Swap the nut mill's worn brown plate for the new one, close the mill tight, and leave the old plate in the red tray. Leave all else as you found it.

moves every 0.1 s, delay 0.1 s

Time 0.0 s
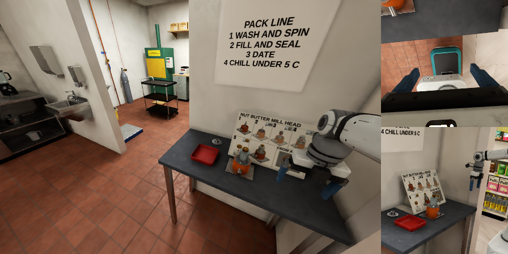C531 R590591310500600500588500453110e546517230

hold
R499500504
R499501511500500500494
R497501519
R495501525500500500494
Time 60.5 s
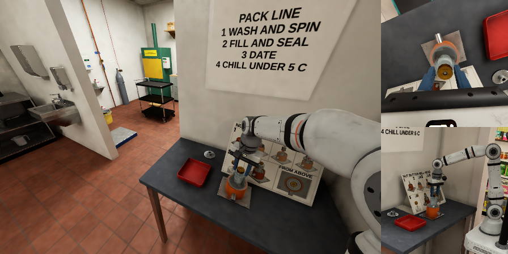C531 R557611343500600500431500573040e551519257

R500499500500554500500
R501499500500554500500
R500500500500555500500
R500500500500555500500
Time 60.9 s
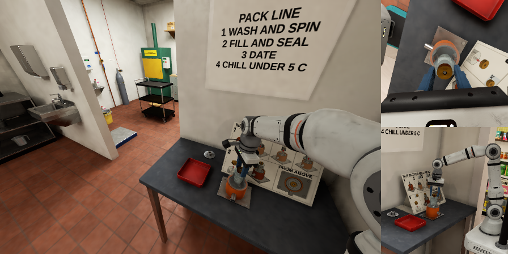C531 R557611343500600500504500600040e551519257

R500500500500554500500
R499500500500554500500
R499500500500554501500
R500500500500554501500
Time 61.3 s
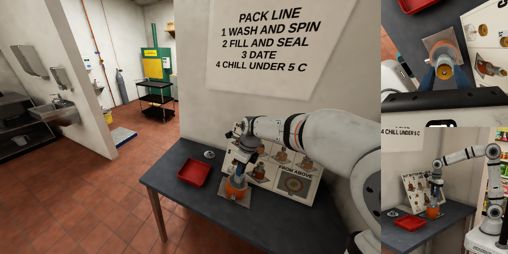C531 R557611343501600500576500565040e551519257

R501500500500555500500
R500500500500555500500
R500500500500554500500
R500500500500554500500
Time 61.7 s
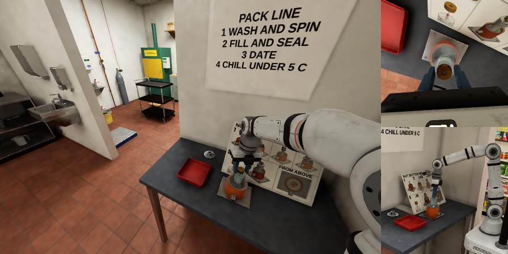C531 R556611343500600500599500489040e551519257

R500500500500554500500
R500500500500554500500
R501500500500554500500
R501500499500554500500
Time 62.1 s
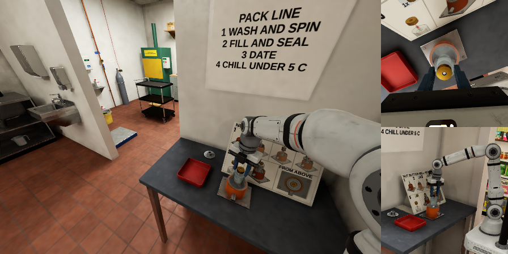C531 R556611344500600500561500421040e551519257

R500500499500555500500
R499500500500555500500
R499500500500554500500
R500499500500554500500
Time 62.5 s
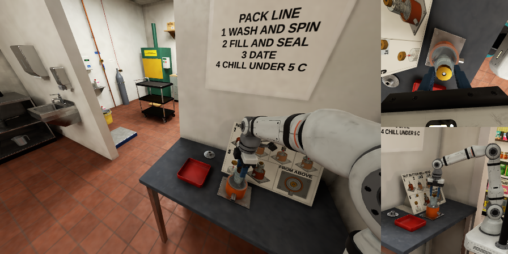C531 R557611344500600500483500401040e551519257

R500499500501552500500
R500499501501543500500
R500500501500531500500
R500500501500517500500
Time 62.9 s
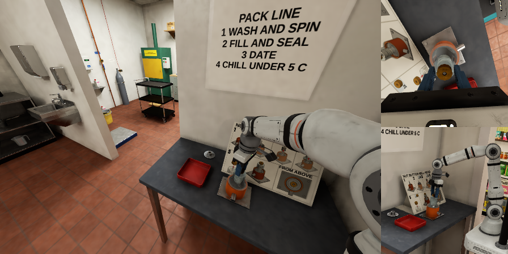C531 R557611344500600500421500439040e551519257

hold
hold
R500500500500500500460
R500500500
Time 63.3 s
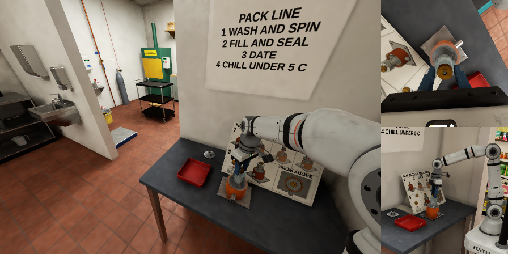C531 R557611344500600500413500451040e551519257

hold
hold
R501499500500496500500
R501499500500477500500
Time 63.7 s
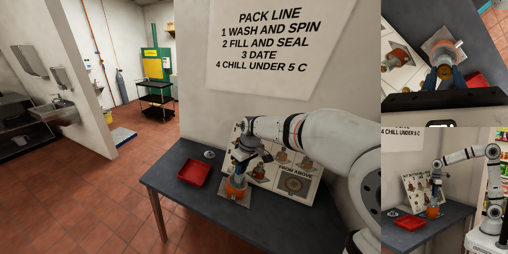C531 R557611344500600500413500451031e551519257

R501499500500457500500
R501499499500448500500
R502499499500446500500
R502499499500446500500
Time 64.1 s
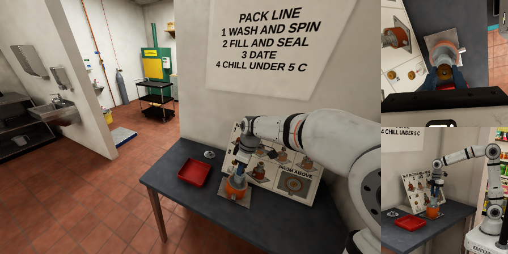C531 R557611344500600500449500414031e551519257

R501499499500446500500
R501499499500446500500
R501499499500446500500
R502499500500445500500
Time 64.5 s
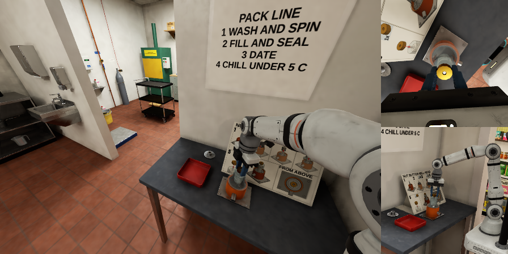C531 R556611344500600500526500403031e551519257

R502499500500445500500
R502499500500446500500
R502499500500446500500
R501499500500446500500
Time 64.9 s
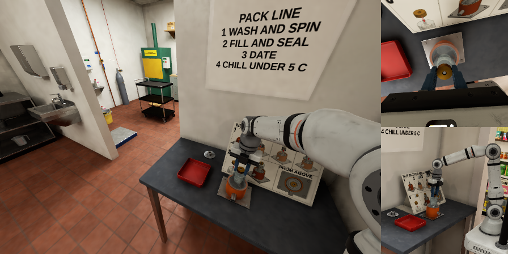C531 R556611343500600500588500452031e551519257

R501499501500446500500
R501499501500446500500
R500499501501447500500
R500499501501447500500
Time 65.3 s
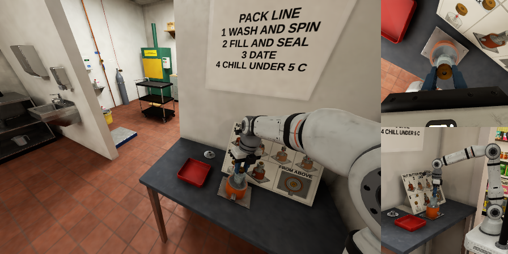C531 R557611343500600499595501530031e551519257

R500500501500446500500
R499500500500446500500
R499500500501447500500
R499500500501447500500
